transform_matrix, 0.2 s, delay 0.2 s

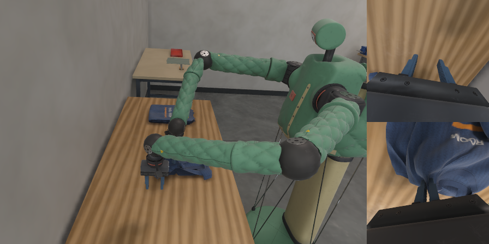R 777 89 86, 0 0 -100, -69 -73 0, 8. L 872 368 163, 0 0 -100, 100 -1 0, 50. Base. Camera 835 1176 910, -7 -88 -47, -100 5 6
right matrix: 0.728 -0.685 -0.001 0.777 -0.685 -0.728 0.003 0.089 -0.003 -0.002 -1.000 0.086; gripper: 0.008
left matrix: 0.010 1.000 0.001 0.872 1.000 -0.010 0.002 0.368 0.002 0.001 -1.000 0.163; gripper: 0.050
base: 0.000 0.000 0.000

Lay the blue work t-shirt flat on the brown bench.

right matrix: 0.870 -0.493 -0.002 0.785 -0.493 -0.870 0.000 0.062 -0.002 0.001 -1.000 0.127
left matrix: 0.008 1.000 0.001 0.872 1.000 -0.008 0.001 0.368 0.001 0.001 -1.000 0.163
